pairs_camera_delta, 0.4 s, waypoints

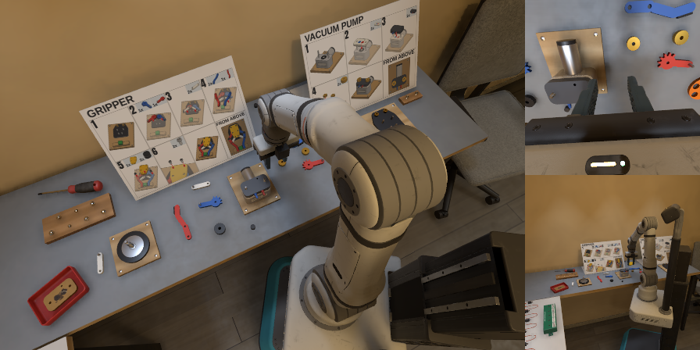R 38 -40 861, 3 47 88, 90 -40 18, 42. Base. Camera 1651, -3 -47 -88

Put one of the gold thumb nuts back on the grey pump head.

position x=+82 y=-64 z=+42 rotation rx=+0.1 ry=-0.6 rz=-1.1 | base forward=+0 left=+0 turn_left=+0.0
